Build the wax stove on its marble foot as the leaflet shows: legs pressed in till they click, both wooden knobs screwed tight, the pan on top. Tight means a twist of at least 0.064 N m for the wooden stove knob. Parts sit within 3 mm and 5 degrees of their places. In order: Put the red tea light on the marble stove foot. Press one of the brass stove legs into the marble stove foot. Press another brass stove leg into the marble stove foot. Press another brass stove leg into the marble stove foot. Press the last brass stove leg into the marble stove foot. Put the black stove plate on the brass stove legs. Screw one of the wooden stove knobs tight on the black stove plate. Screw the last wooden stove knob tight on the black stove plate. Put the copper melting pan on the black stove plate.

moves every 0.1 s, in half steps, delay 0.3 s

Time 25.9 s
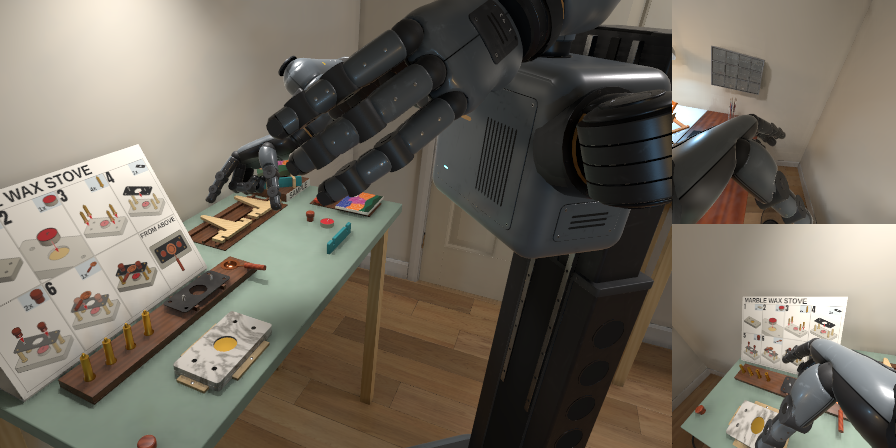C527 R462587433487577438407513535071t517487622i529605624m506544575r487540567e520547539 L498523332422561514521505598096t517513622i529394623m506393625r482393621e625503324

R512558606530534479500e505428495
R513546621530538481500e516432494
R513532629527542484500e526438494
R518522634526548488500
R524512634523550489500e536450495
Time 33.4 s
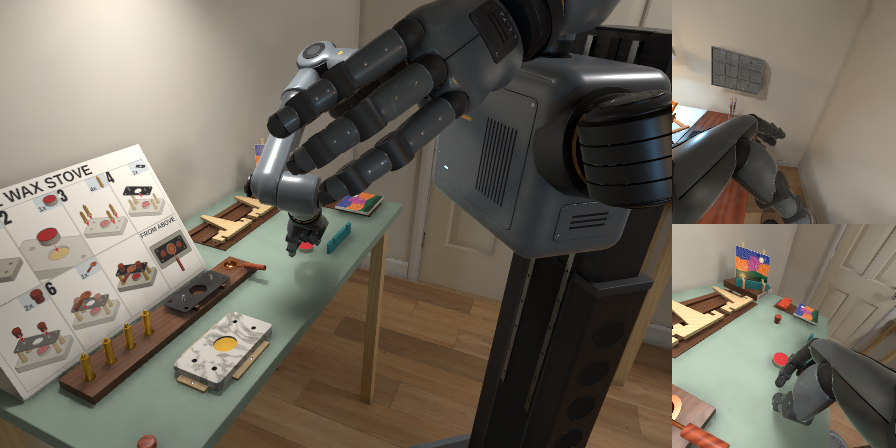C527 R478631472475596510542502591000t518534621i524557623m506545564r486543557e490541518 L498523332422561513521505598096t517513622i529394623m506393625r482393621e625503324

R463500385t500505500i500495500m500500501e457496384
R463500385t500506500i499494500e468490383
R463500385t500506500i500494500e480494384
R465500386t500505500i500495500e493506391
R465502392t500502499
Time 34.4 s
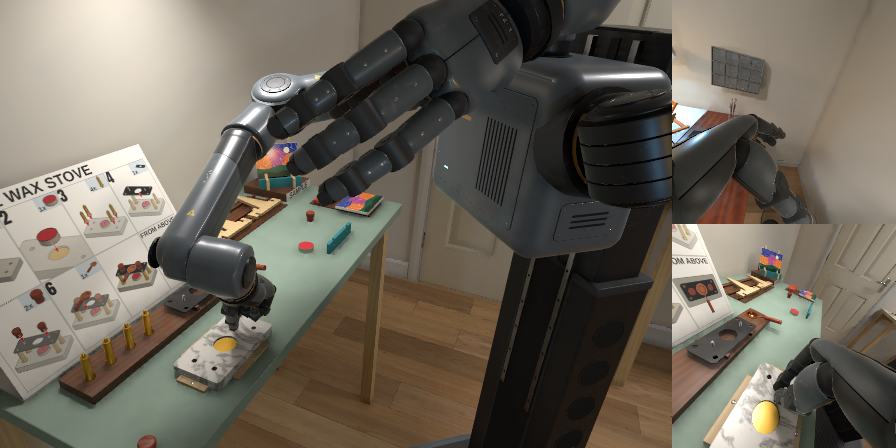C527 R458632411475596510542502591000t516540623i524550625m506544574r487541566e474549459 L498523332422561513521505598096t517513622i529394623m506393625r482393621e625503324

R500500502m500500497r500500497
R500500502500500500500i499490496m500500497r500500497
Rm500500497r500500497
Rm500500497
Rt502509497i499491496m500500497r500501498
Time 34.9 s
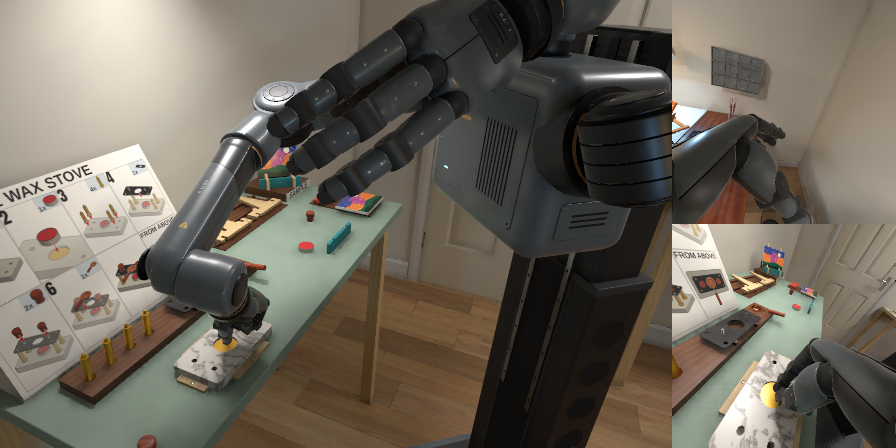C527 R457634406474596509542502591000t515541623i524550625m506544569r487541561e476551452 L498523332422561514521505598096t517513622i529394623m506393625r482393621e625503324

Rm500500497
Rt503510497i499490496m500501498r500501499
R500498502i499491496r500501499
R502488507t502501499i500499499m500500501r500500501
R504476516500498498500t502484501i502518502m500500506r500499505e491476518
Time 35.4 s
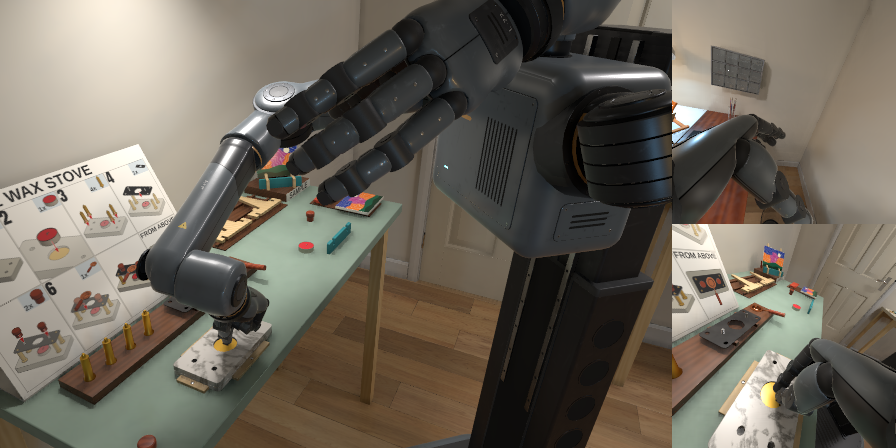C527 R457634406475596510542502591000t515541623i524549624m506544565r487541558e476551452 L498523332422561514521505598096t517513622i529394623m506393625r482393621e625503324

R513470540t502472501i503531502m500501507r500500507e484458537
R522472567499498496500t501472501i503529501m500500509r500499506
R528482592498498493500t500482499i502520498m500500505r500499505
R532490609500496494500m500499503
R535496616500496492500
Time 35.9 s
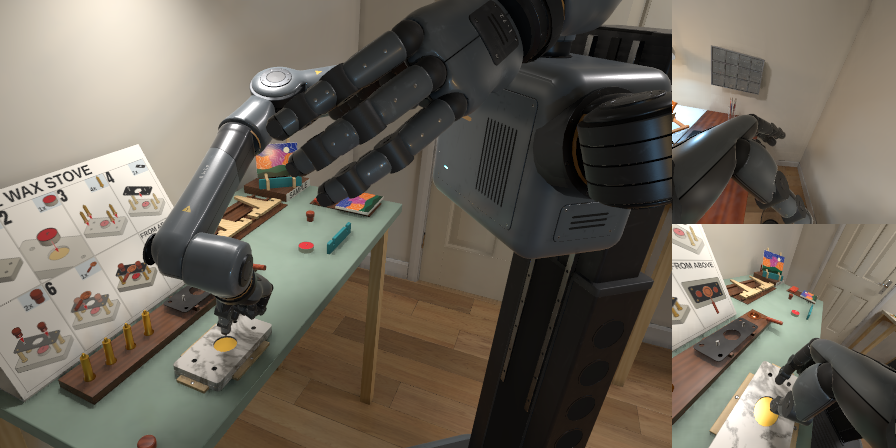C527 R459629413475596509540502591019t517522624i526569627m506545570r487541563e474546457 L498523332422561514521505598096t517513622i529394623m506393625r482393621e625503324

R535500614500496492500t500499500i500502500
R535502614500496492500
R535502616500496492500
R535500616501496490500
R535500614501494490500
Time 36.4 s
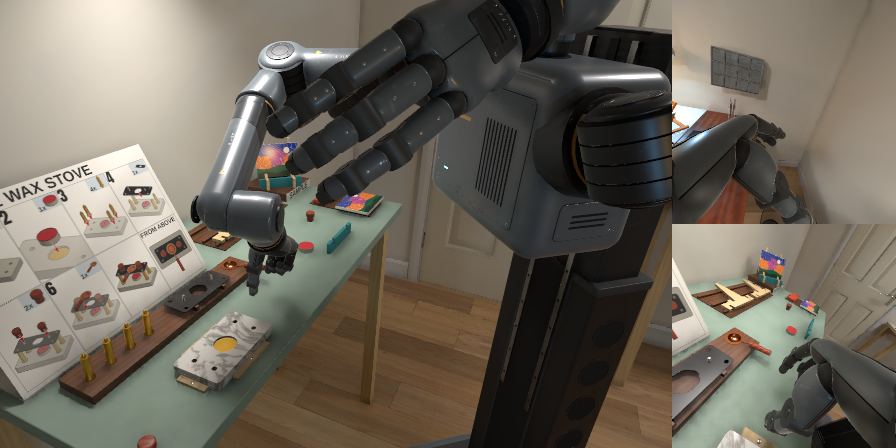C527 R467627439480598507537501593037t517510623i527583625m506544574r487540567e473538485 L498523332422561514521505598096t517513622i529394623m506393625r482393621e625503324

R535500614500494492500
R536500612500496492500
R535502608501498494500
R532504601501498494500
R525508583501498496500
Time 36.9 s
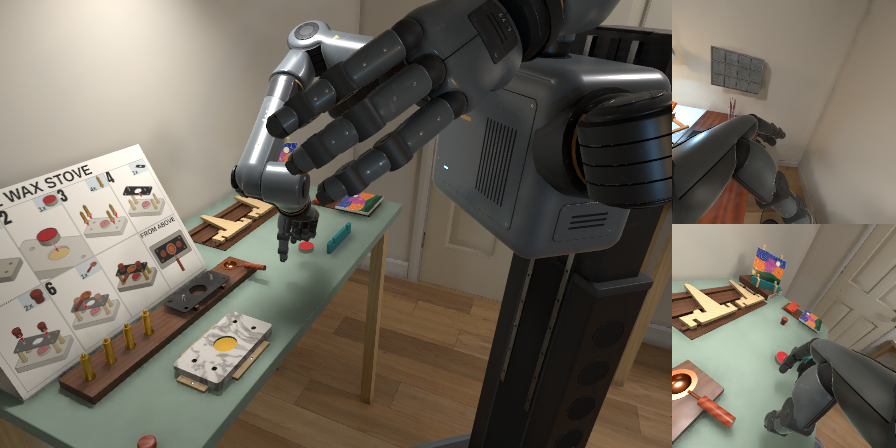C527 R478627474489599504532500595038t517509623i527583625m506544575r487540567e485531512 L498523332422561514521505598096t517513622i529394623m506393625r482393621e625503324

R518510560501498496500
R510508533
hold
hold
hold
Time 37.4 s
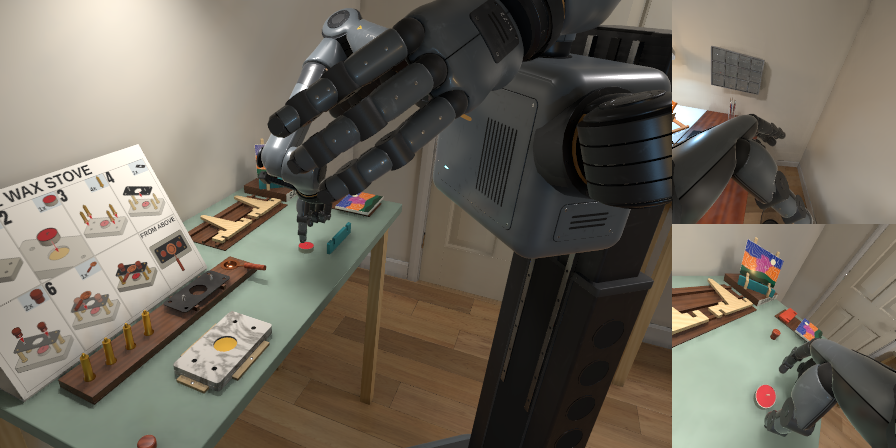C527 R485629497493600504530498595038t517509623i527583625m506544575r487540567e503525529 L498523333422561514521505598096t517513622i529394623m506393625r482393621e625503324

hold
hold
R498510500
R498520500500498502500
R498532500
R498538500
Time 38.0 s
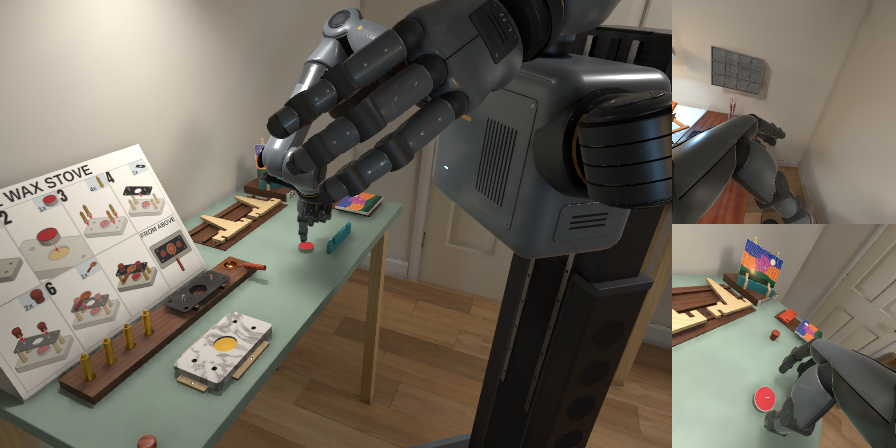C527 R485629497493600505530498595038t517509623i527583625m506544575r487540567e504525529 L498523332422561514521505598096t517513622i529394623m506393625r482393621e625503324

R498534501
R500524502t500503500i500497500
R500514500t500505500i499495500
R500506500
R500502500t500503500i500496500
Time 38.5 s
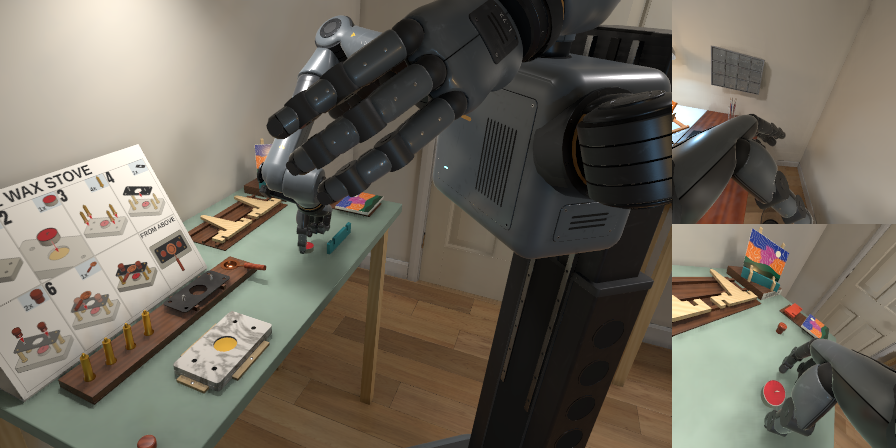C527 R485637497493600504529498596038t517509623i527583625m506544575r487540567e499529527 L498523332422561514521505598096t517513622i529394623m506393625r482393621e625503324

Ri500497500
Rt500505499i499493499m500500498r500500497
Rt500502500i500496500m500500501r500501500
Rt500504500i500496500m500500501r500500501
Rt500503501i500497501
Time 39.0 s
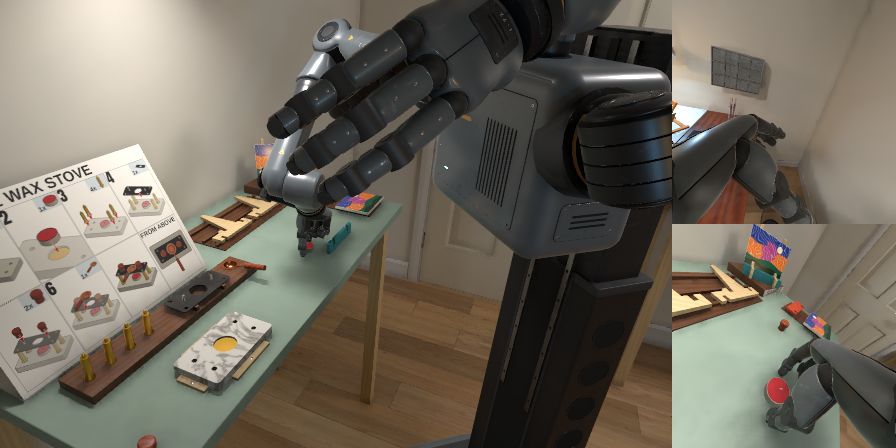C527 R485639497492600504529498596030t517514624i526577625m506544575r487540567e498530526 L498523332422561514521505598096t517513622i529394623m506393625r482393621e625503324

Rt500504500i500496500
Rt500504500i500495500
Rt500501500i500499500
Rt501504499i500496499m500500499r500500499
Rt501508499i500492498m500500497r500500497
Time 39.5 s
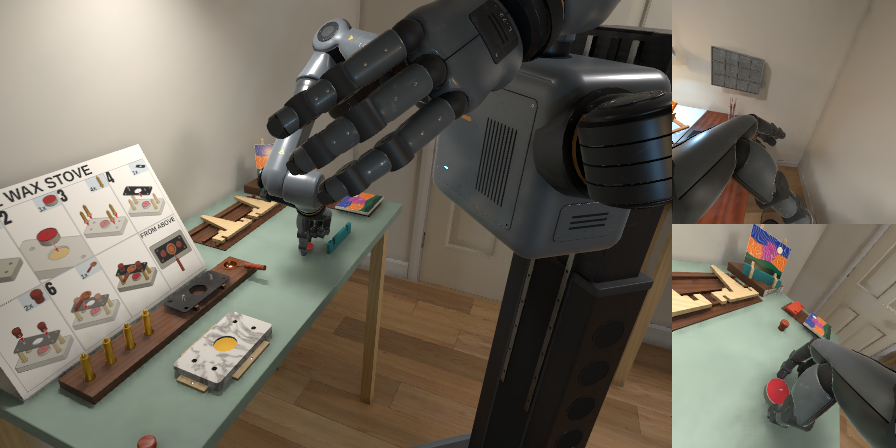C527 R485639497492600504529498596022t517519624i526571625m506544575r487540567e498530526 L498523332422561514521505598096t517513622i529394623m506393625r482393621e625503324

Rt501511498i499489497
Rm500500497r500500497
Rt501511498m500500497r500500497
Rm500500497r500500497
Rm500500497r500500497
hold
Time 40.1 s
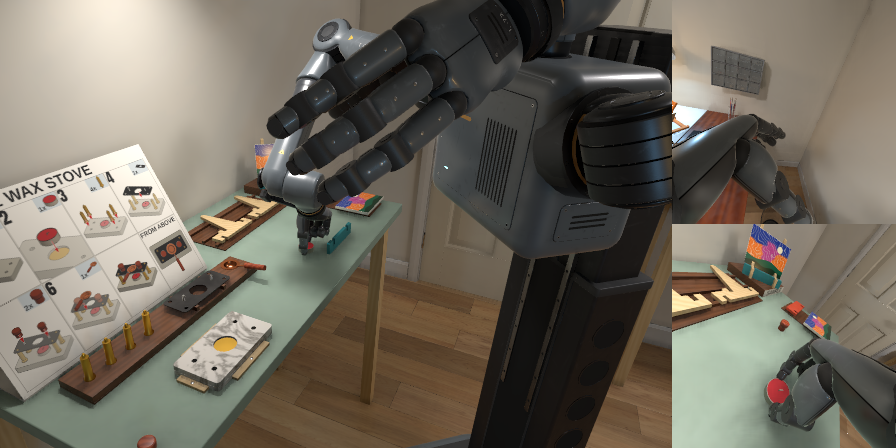C527 R485639497492600504529498596019t516521623i526569625m506544572r487540564e498530526 L498523332422561514521505598096t517513622i529394623m506393625r482393621e625503324

R500498500m500500497r500500497
R500488500
R500474498m500500497r500501498
R498462485500502500500
R490454467
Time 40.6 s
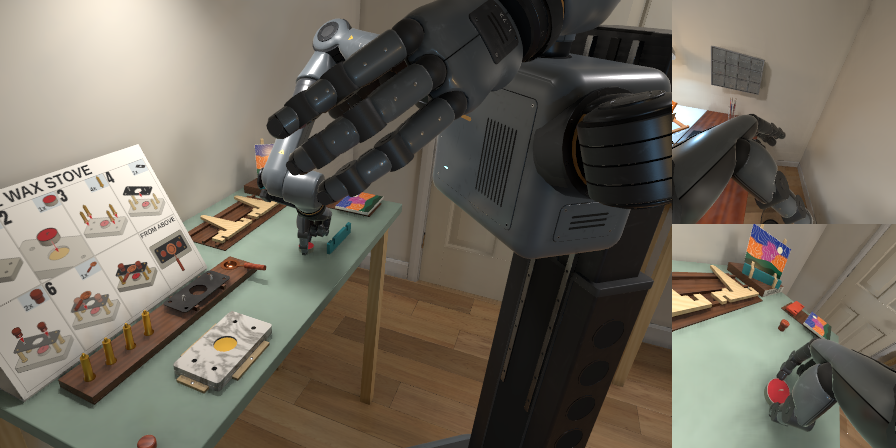C527 R485639497492600504529498596019t516521623i526569625m506544568r487540560e498530526 L498523332422561514521505598096t517513622i529394623m506393625r482393621e625503324

R480458439500502500500t503510499m500501498r500501499
R471470412500504500500
R465484394502504500500e425518428
R464494388500504500500
R464498388500504500500
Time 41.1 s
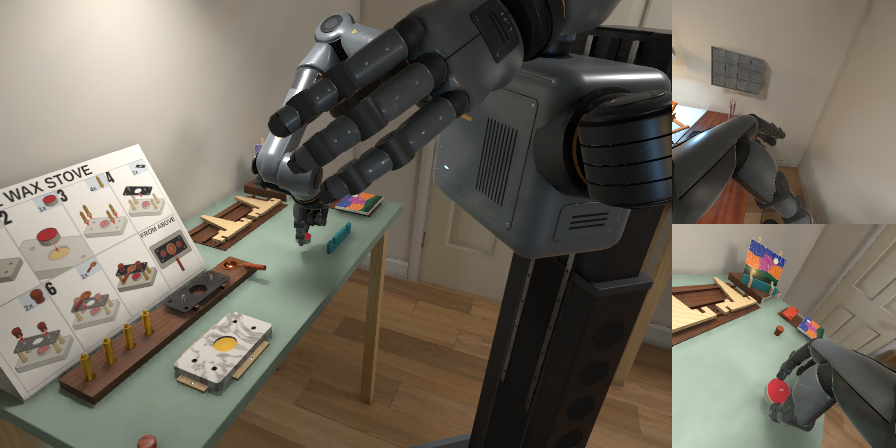C527 R483630492492600504530498595019t516521623i526569625m506544565r487541558e498527525 L498523332422561514521505598096t517513622i529394623m506393625r482393621e625503324

R466500388500506500500
R466500388498506500500
R464500390498504500500
R464500390500504500500
R464500388500504502500
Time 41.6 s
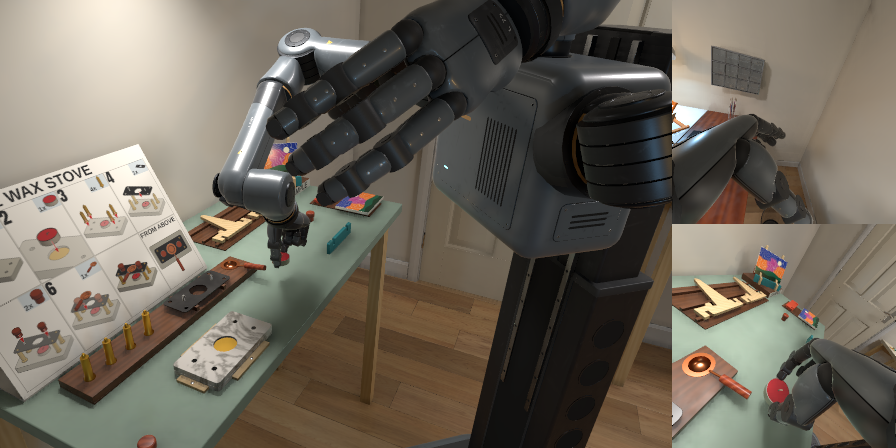C527 R473627459492600506535497594020t517521624i526569625m506545563r487542557e480535503 L498523332422561514521505598096t517513622i529394623m506393625r482393621e625503324

R466500390498504501500
R466502390498504501500
R466510397500504502500
R470518408
R479528437
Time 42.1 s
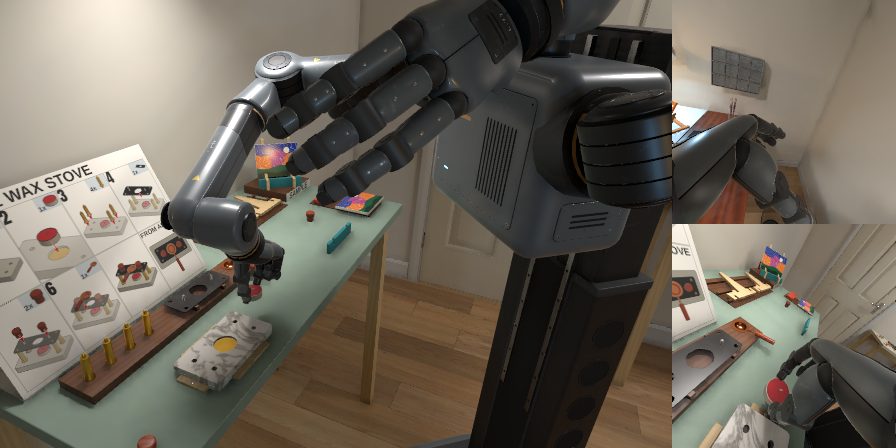C527 R463627428493600506539497592020t517521624i526569625m506545563r487542557e473543476 L498523332422561513521505598096t517513622i529394623m506393625r482393621e625503324

R488532466498500501500
R495522488
R496508499
hold
hold
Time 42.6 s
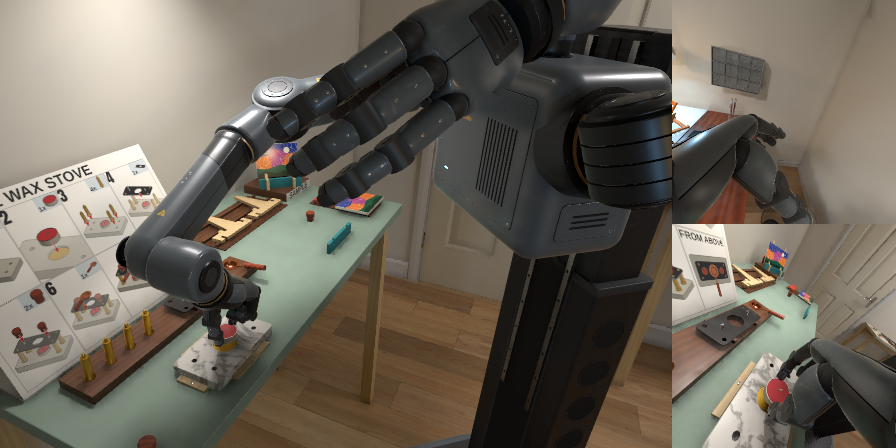C527 R456633407493600506541497591020t517521624i526569625m506545563r487542557e476550453 L498523332422561514521505598096t517513622i529394623m506393625r482393621e625503324

R500502502
R499504504498500501500
R499506504
R500506502
R500506500
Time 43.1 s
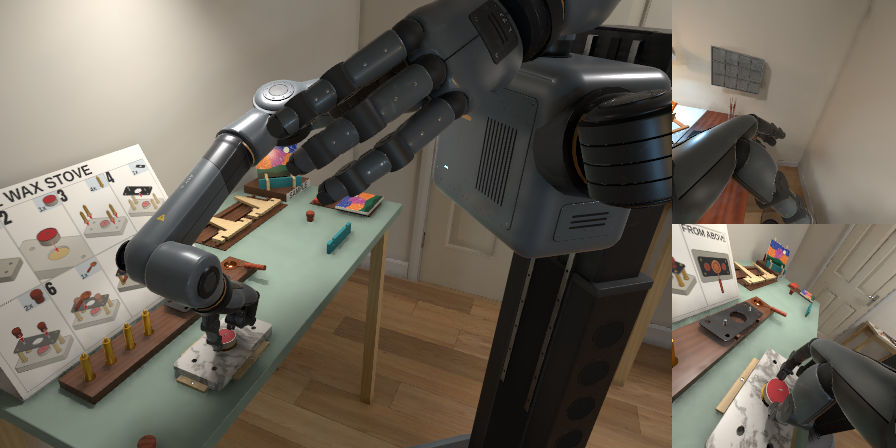C527 R456634407493600506541498591020t517521624i526569625m506545563r487542557e476551453 L498523332422561514521505598096t517513622i529394623m506393625r482393621e625503324

hold
hold
hold
R500500500
hold
